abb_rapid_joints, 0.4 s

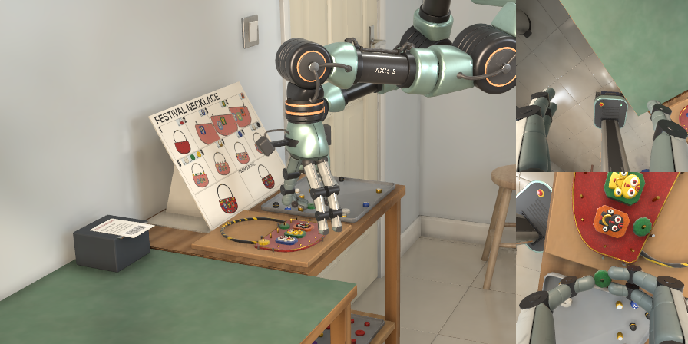R joints -11 23 87 24 -76 29, 343 -382 42, 0 1 -100, 87 -50 -1, 16, tips 0 -18 129, 12 16 131, -12 15 131. L joints 41 -12 58 -9 -99 96, 614 134 243, 0 0 -100, 0 -100 0, 126, tips 0 75 145, 12 -74 147, -12 -74 147. Torso joints 945. Base. Camera 1195 1283 699, -38 -88 -29, -91 41 -4
T_ROB_R: MoveAbsJ [-11.3,23.4,87.2,24.1,-76.1,28.7], vmax, fine, tool0;
T_ROB_R: g_MoveTo 16.3;
T_ROB_R: Set_thumb [0.0,-17.9,129.2];
T_ROB_R: Set_index [11.5,15.7,130.6];
T_ROB_R: Set_middle [-11.5,15.2,130.8];
T_ROB_L: MoveAbsJ [40.9,-11.5,58.1,-8.9,-99.4,96.2], vmax, fine, tool0;
T_ROB_L: g_MoveTo 126.1;
T_ROB_L: Set_thumb [0.0,75.1,145.4];
T_ROB_L: Set_index [11.5,-74.1,146.5];
T_ROB_L: Set_middle [-11.5,-74.1,146.5];
Set_torso [945.0];
Set_base [0.0,0.0,0.0];

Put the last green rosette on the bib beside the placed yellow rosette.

T_ROB_R: MoveAbsJ [5.7,12.7,72.8,13.0,-78.9,24.7], vmax, fine, tool0;
T_ROB_R: g_MoveTo 12.3;
T_ROB_R: Set_thumb [0.0,-15.4,128.3];
T_ROB_R: Set_index [11.5,13.6,129.7];
T_ROB_R: Set_middle [-11.5,13.4,130.0];
T_ROB_L: MoveAbsJ [40.8,-11.6,58.2,-8.9,-99.5,96.1], vmax, fine, tool0;
Set_base [-0.2,-0.1,0.0];
